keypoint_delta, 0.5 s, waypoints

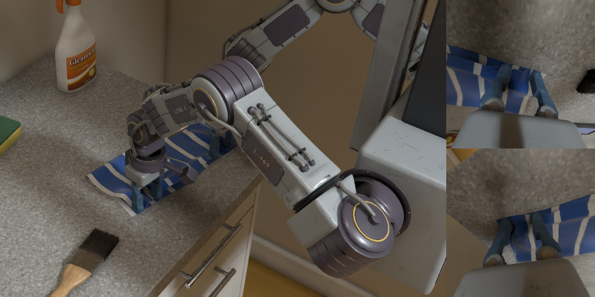R 82 977 1171, 0 100 0, -65 0 -76, 31. L -60 978 1005, 0 100 0, -65 0 -76, 32. Base. Camera 1905, 6 64 76, 100 -9 0

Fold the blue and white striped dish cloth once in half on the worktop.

R509495510506500507495501494 L491495488492501490507501508 B500500500
